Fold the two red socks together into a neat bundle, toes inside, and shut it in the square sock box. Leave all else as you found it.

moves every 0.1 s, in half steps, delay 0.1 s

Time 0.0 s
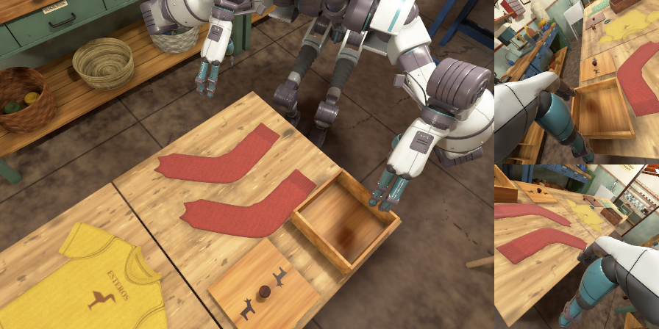C559 R482683433500600500456500410119t521487652i530630654m506630655e422695518 L586669339500600500544500590119t521513652i530370654m506370654e665702387

hold
R498500490500504500500t500503501i500497501m500496500e499490496 L494500503t500497501i500503501m500504500
R496500474500510500500t500507501i500493501m500493500e499474492 L485502506500502500500t500493501i500507501m500507500e502492500
R494500462500514500500t500510501i500490501m500490500e500464484 L475504508500504500500t500490501i500510501m500510500e510482498
R495500454500516500500t500511500i500490500m500489500e501460480 L473504508500506500500t500489500i500510500m500511500e516478500
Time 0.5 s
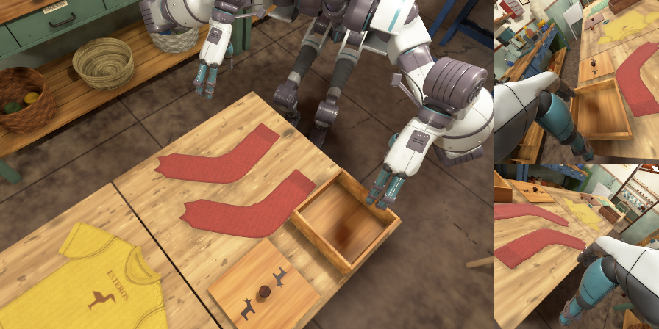C559 R481683428500600500450500413109t521494653i530622655m506623654e422690516 L583669341500600500545500589109t522507653i530378655m506377654e666701386

R494500448500520500500t500510500i500490500m500489500e502456475 L471506508500506500500t500490500i500510500m500511500e516476500
R496500444498522500500t500510500i500490500m500489500e504448473 L469506511500506502500t500490500i500510500m500511500e516474500
R495502440498522500500t500511500i500489500m500489500e506442471 L466508513500506502500t500489500i500511500m500511500e514476500
R494500436498524500500t500511500i500490500m500489500e509440466 L462510514500506502500t500489500i500510500m500511500e510476498
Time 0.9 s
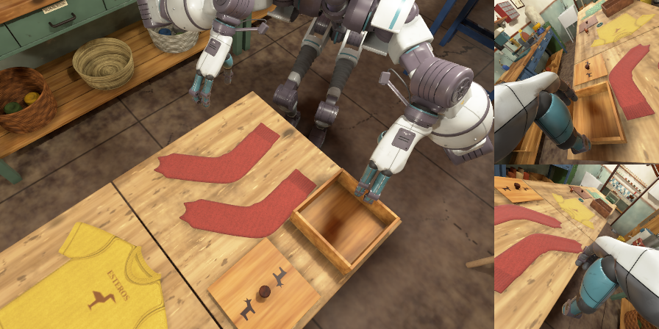C559 R480683416500600501437501422082t522506653i530609655m506609654e423679510 L576671343501600500550500587082t522494653i530391655m506391654e669695386

R494498432498526500500t500512500i500490500m500489500e514438459 L461510512500508502500t500488500i500510500m500511500e508476499
R495500428498526500500t500499500i500501500m500499500e518436457 L461512512500508502500t500501500i500499500m500501500e506476499
R495500424498528500500t500506500i500496500m500498500e523434452 L460512514500508502500t500494500i500504500m500502500e504476499
R494500420498528502500t500499500i500498500m500498500e528434447 L458514516500508502500t500501500i500502500m500502500e495484497
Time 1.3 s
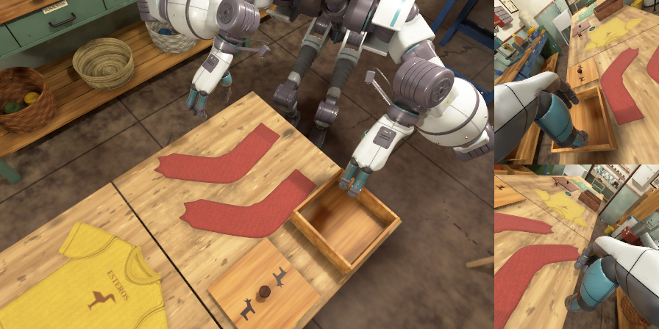C559 R478683401501600501423501436069t521513653i530603655m506602655e427665500 L567673346501600500554499584069t522487653i530397655m506398654e669689386

R494502418498530502500t500504500i500496500m500495500e534434444 L458518515500508502500t500496500i500504500m500505500
R493504416498530500500t500504500i500496500m500495500e540432443 L455520513500508502500t500496500i500504500m500505500
R493502416498530500500t500507499i500495499m500498499e544436443 L455518513500506500500
R496500418498530502500t501517498i500488498m500495499e549458434 L457520513500506500500t500491499i500507499m500503499
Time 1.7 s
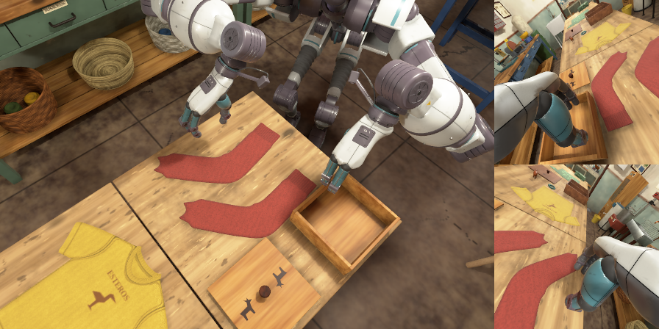C559 R477684383501600501411501455057t522519653i530597655m506597654e436651487 L558677349501600500559499581058t522482653i530403655m506403655e665690384

R497500413496530503500t500501500i500499500m500499500e555472425 L457524513500508500500t499500500i500501500m500501500
R498504409496532501500e564464426 L457526511500508502500t500498500i500502500m500501500e488510498
R498508407498532500500e569470423 L455530513500508502500t500502500i500498500m500499500e477518497
R498510409498532502500 L460528514498508500500t500501500m500499500
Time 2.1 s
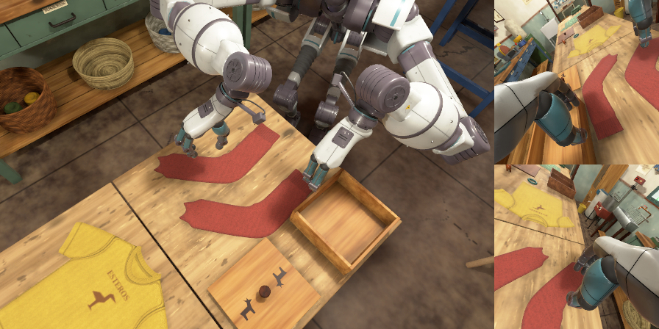C559 R476684364501600501403501477054t521521653i530595655m506596654e449644471 L549682351500600500563500577054t521479653i530405655m506405654e659692383

R497518411498530502500 L462534514500508500500
R499522413498528502500 L467532509500506500500
R502522423498526502500 L476534504
R504524433498524502500 L486532502500502502500
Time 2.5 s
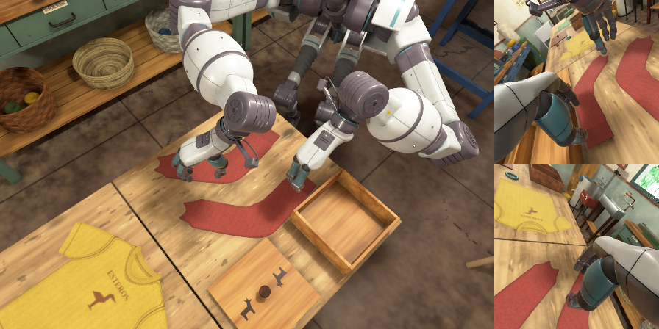C559 R475688346500600501400501499055t521520653i530596655m506596654e466646454 L541689353501600500567499575056t521480653i530404654m506404654e655697383

R503526443498520502500 L492532501
R503528453498514500500 L496532499
R503530463498510500500 L498534500
R500538472498508502500 L498532500
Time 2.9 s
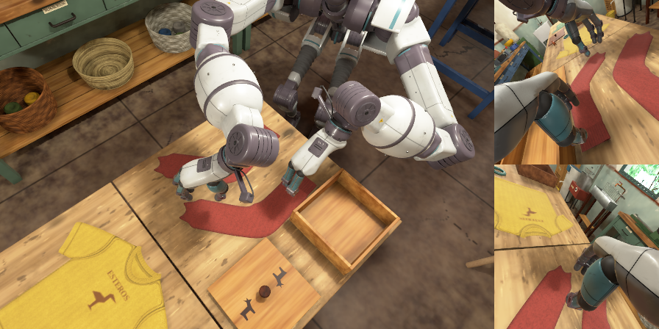C559 R476694335501600501401501511055t521520653i530596655m506596654e479650444 L540697353500600500567500574056t521480653i530404654m506404654e656701384

R501540478498506502500 L500530500
R501540482498504500500 L500528500
R500530490498504500500 L500518500
R501514496
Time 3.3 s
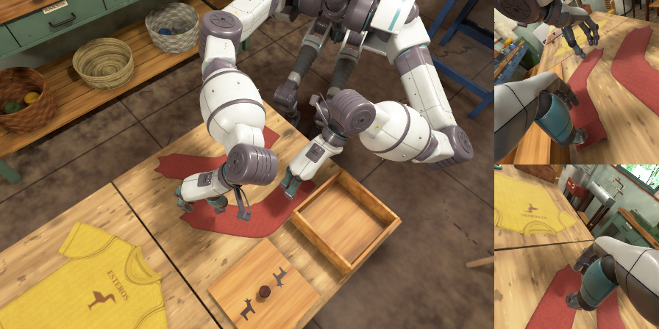C559 R476702331500600500401500515055t521520653i530596655m506596654e484655441 L540702353500600500567500574056t521480653i530404654m506404654e657704385

hold
hold
hold
R498506500 L500506500
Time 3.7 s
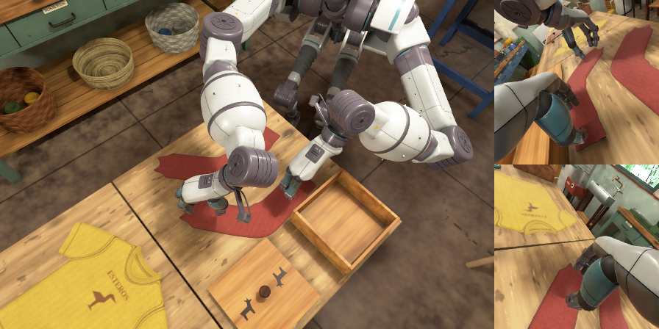C559 R476702331500600500401500515055t521520653i530596655m506596654e484655440 L540702354500600500567500574056t521480653i530404654m506404654e657704385

R498512500500500502500 L500512500498500500500
R500516502 L500516500
R500518502500500502500 L502516500498500502500
R498520500501500504500 L502516498496500503500
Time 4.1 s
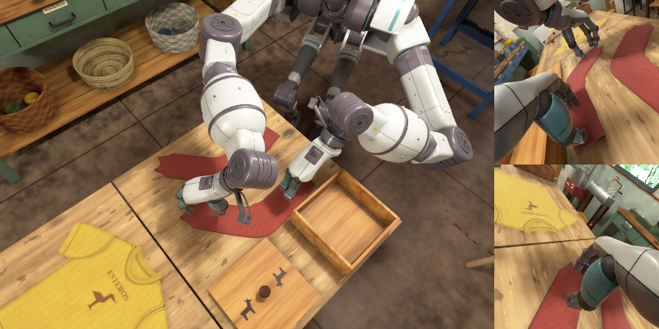C559 R476705332499600500401499515055t521520653i530596655m506596654e483656441 L540705353499600499567501574056t521480653i530404654m506404654e659706386

R500518500 L500516498
R502514500 L500514500
R500510500 L500510500500502502500
R500508500 L500506500
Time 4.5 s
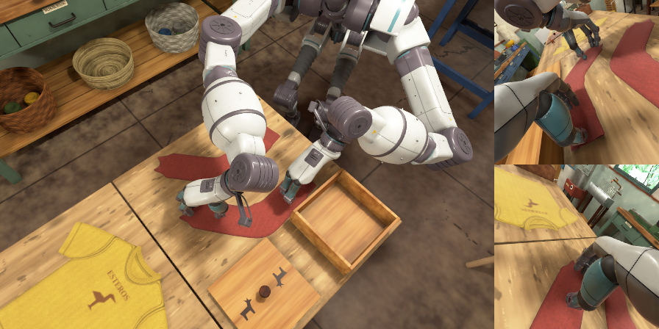C559 R476708332497600500401497515055t521520653i530596655m506596654e483658440 L540708353498600498567503574056t521480653i530404654m506404654e660708387

R500506500 L500506500500500500500
R500506500 L500506500
R500506500 L500508500
R500508500 L500508500
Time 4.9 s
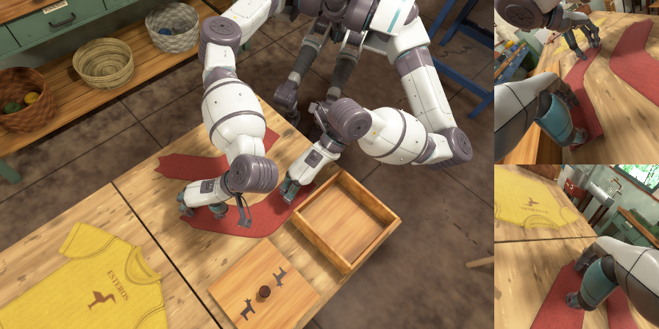C559 R476709332497600500401498515055t522520653i530596655m506596654e483658440 L540709353498600498567503574055t521480653i530404654m506404654e661708387

Rt500499500
L498508498
hold
R500508500 Lt501501500
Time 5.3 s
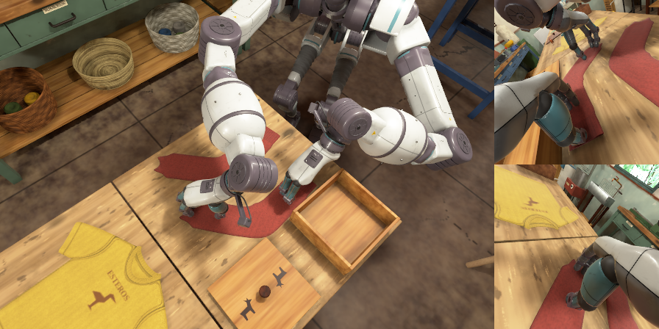C559 R476709332498600500401498515055t522520653i530596655m506596654e482659440 L540709353499600498567502574055t521480653i530404654m506404654e660708387

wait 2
Rt499499501i500499500 L500508498t501501501
R502508498t499503500i500496500m500496500 L498508498t501497500i500504500m500503500
R506508497t499504500i500495500m500495500 L495508495t500496500i500505500m500505500
R508510497t499505500i500495500 L493508493t500495500
R508508497i500495500m500495500 L493508491i500505500m500505500
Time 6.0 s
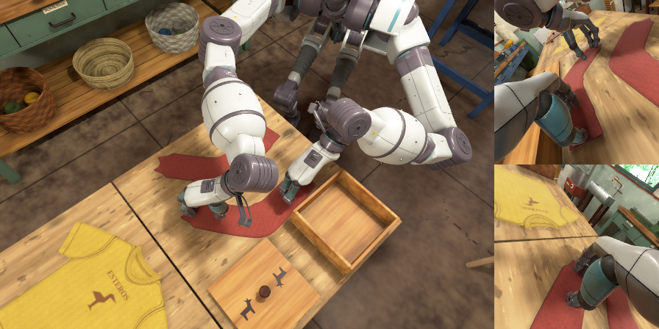C559 R476709332498600500401498515048t522524653i530592655m506592654e483659440 L540709353499600498567502574051t521479653i530408654m506407654e659708387

R510508498t500503500i500495500m500495500 L493508491i500504500m500505500
R510510498t500503500i500494500m500495500 L493508491t501496500i500504500
R510508497t499503500i500494500m500495500 L493508491t501495500i500504500m500504500
R510508497i500494500m500495500 L492508489i500504500m500504500
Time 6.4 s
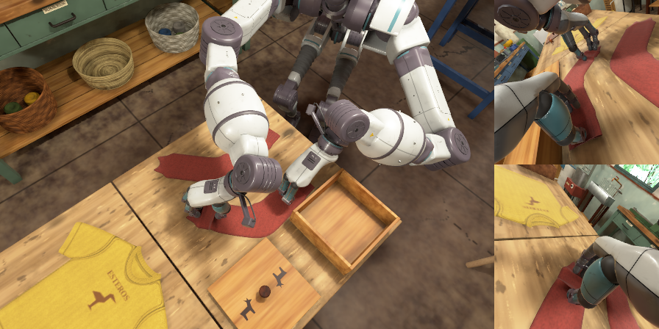C559 R478709331498600500401498515035t523530653i530585655m506586654e484659440 L539709352499600498568502574044t520477653i530413654m506413654e658708386

R510508497t499501501i500494500m500495500 L492508489t501495500i500504500m500504500
R510508497t499501501i500494500m500495500 L493508491t501495500i500504500m500504500
R510510497t499501501i500494500m500495500 L493508491t501494500i500504500m500504500
R510510497t500502501i500494500m500495500 L493508491t501494500i500504500m500504500
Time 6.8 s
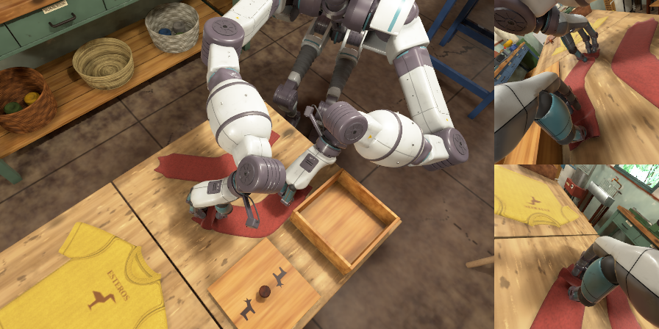C559 R480709331498600500401498515023t522536653i530578655m506580654e485659439 L537709350499600498568502574036t521474653i530418654m506417654e656708386

R508508497t500502501i500494500m500495500 L493508491t500494500i500504500m500504500
Rt500502501i500494500m500495500 Lt500494500i500504500m500504500
Rt499502500i500493499m500495500 Lt500494500i500504500m500504500
R500510498t500503500i500493499m500495500 Lt500494500i500504500m500504500
